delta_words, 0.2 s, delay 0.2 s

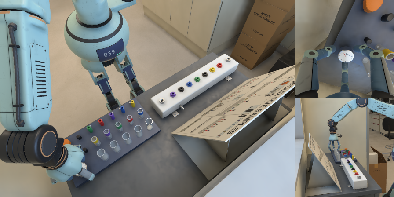R -243 564 112, 0 100 0, 83 0 56, 52, tips 0 -34 147, 29 17 147, -29 17 147. Base. Camera 592, -5 83 55, 100 5 0

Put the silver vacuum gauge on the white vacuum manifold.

R right 0 tipaway 0 close 11t500505500i495497500m505497500 B500500500
